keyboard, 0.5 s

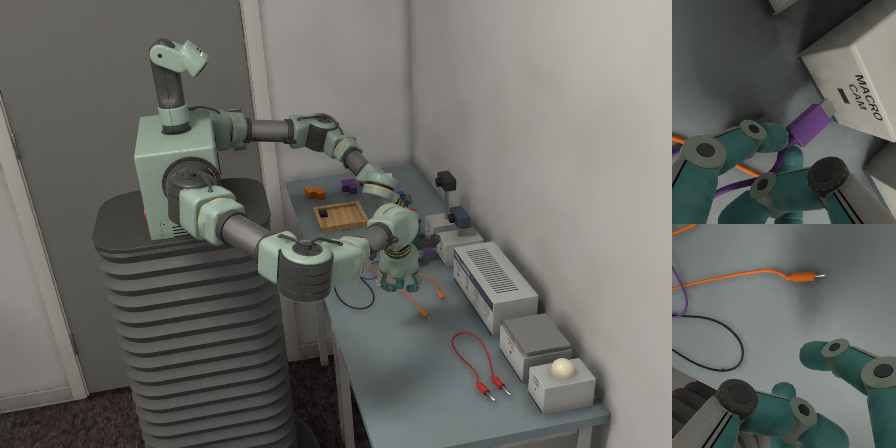R 87 895 1418, 7 88 47, -13 47 -87, 30, tips 0 28 102, 18 10 147, -18 10 147. L 159 989 1724, 43 89 11, 88 -45 14, 14, tips 0 -28 100, 9 -1 144, -8 0 144. Base. Camera 1033, -3 46 89, 100 7 0

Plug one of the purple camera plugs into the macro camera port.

R> x1 L> d9 w1 i4 e1 j1 x13
